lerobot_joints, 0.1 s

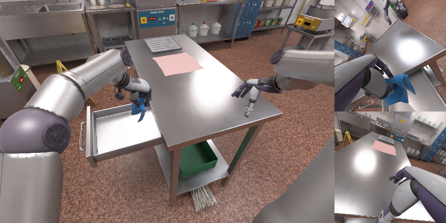R joints 29 6 98 8 34 -19, 435 -499 1000, 7 25 -97, 95 -30 -1, 106, tips 16 -12 136, 28 115 137, 6 116 138, -18 116 134. L joints -33 52 57 7 52 -56, 591 -102 984, 16 3 -99, -18 98 0, 0, tips 15 -40 135, 24 -64 137, 5 -32 79, -11 -28 71. Camera 48 -28 1449, 68 -24 -69, -34 -94 0
{"right_j1.pos": 28.5, "right_j2.pos": 6.1, "right_j3.pos": 98.1, "right_j4.pos": 8.4, "right_j5.pos": 33.6, "right_j6.pos": -18.5, "right_grip.pos": 100, "right_thumb_x.pos": 16.4, "right_thumb_y.pos": -12.2, "right_thumb_z.pos": 135.7, "right_index_x.pos": 28.4, "right_index_y.pos": 114.7, "right_index_z.pos": 137.3, "right_middle_x.pos": 5.5, "right_middle_y.pos": 115.8, "right_middle_z.pos": 137.8, "right_ring_x.pos": -17.6, "right_ring_y.pos": 115.8, "right_ring_z.pos": 133.9, "left_j1.pos": -32.7, "left_j2.pos": 51.8, "left_j3.pos": 56.9, "left_j4.pos": 6.6, "left_j5.pos": 51.5, "left_j6.pos": -55.9, "left_grip.pos": 0, "left_thumb_x.pos": 14.5, "left_thumb_y.pos": -40.2, "left_thumb_z.pos": 135.4, "left_index_x.pos": 23.6, "left_index_y.pos": -63.7, "left_index_z.pos": 137.1, "left_middle_x.pos": 5.5, "left_middle_y.pos": -32.3, "left_middle_z.pos": 78.8, "left_ring_x.pos": -11.0, "left_ring_y.pos": -28.0, "left_ring_z.pos": 70.5}

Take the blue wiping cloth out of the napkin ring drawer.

{"right_j1.pos": 32.3, "right_j2.pos": 9.4, "right_j3.pos": 90.1, "right_j4.pos": 19.2, "right_j5.pos": 42.7, "right_j6.pos": -32.6, "right_grip.pos": 100, "right_thumb_x.pos": 16.4, "right_thumb_y.pos": -12.1, "right_thumb_z.pos": 135.7, "right_index_x.pos": 28.4, "right_index_y.pos": 114.7, "right_index_z.pos": 137.3, "right_middle_x.pos": 5.5, "right_middle_y.pos": 115.7, "right_middle_z.pos": 137.9, "right_ring_x.pos": -17.6, "right_ring_y.pos": 115.8, "right_ring_z.pos": 133.9, "left_j1.pos": -35.6, "left_j2.pos": 52.0, "left_j3.pos": 52.7, "left_j4.pos": 5.4, "left_j5.pos": 54.2, "left_j6.pos": -56.9, "left_grip.pos": 0, "left_thumb_x.pos": 18.2, "left_thumb_y.pos": -51.8, "left_thumb_z.pos": 132.0, "left_index_x.pos": 22.7, "left_index_y.pos": -51.2, "left_index_z.pos": 132.3, "left_middle_x.pos": 5.5, "left_middle_y.pos": -32.0, "left_middle_z.pos": 78.3, "left_ring_x.pos": -10.9, "left_ring_y.pos": -27.9, "left_ring_z.pos": 70.7}
